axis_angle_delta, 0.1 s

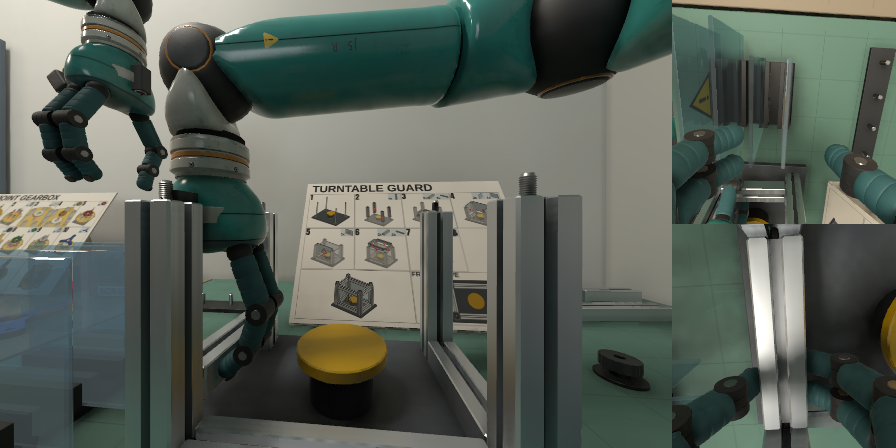R 374 133 63, 1 0 -100, 0 -100 0, 24, tips 0 -21 145, 12 20 146, -12 20 146. L 448 315 236, 0 0 -100, 100 1 0, 56, tips 0 37 145, 12 -35 146, -12 -36 147. Base. Head 6 0. Camera 191 9 172, 100 10 0, 10 -100 0

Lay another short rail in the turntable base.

right position: 0.0 0.0 -0.5; rotation: 0.60 -0.79 -0.14 0.1; gripper: 0.9; thumb: 0.0 2.4 -1.0; index: 0.0 -2.1 -0.8; middle: 0.0 -2.1 -0.9
left position: 0.0 0.0 0.0; rotation: -0.79 -0.10 0.61 0.1; gripper: 5.6; thumb: 0.0 0.0 0.0; index: 0.0 0.0 0.0; middle: 0.0 0.1 0.0
base: 0.0 0.0 0.0
